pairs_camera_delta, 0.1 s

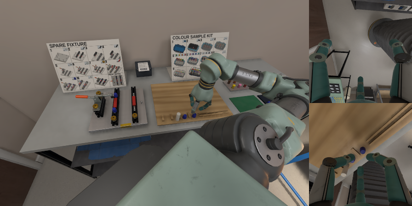R 213 25 600, -1 66 75, 42 68 -60, 34, tips 0 -25 146, 22 12 146, -22 13 147. L -438 221 110, 0 66 75, 73 -51 45, 142, tips 0 82 147, 71 -41 147, -71 -41 147. Base. Head -43 49. Camera 552, 0 -66 -75

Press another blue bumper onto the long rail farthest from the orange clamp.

R: position x=+10 y=+10 z=+7 rotation rx=-0.1 ry=-0.6 rz=-1.5 grip=-1 thumb thumb_x=+0 thumb_y=+0 thumb_z=+0 index index_x=+0 index_y=+0 index_z=+0 middle middle_x=+0 middle_y=-1 middle_z=+0 | L: position x=+0 y=+0 z=+0 | base forward=+0 left=+0 turn_left=+0.0
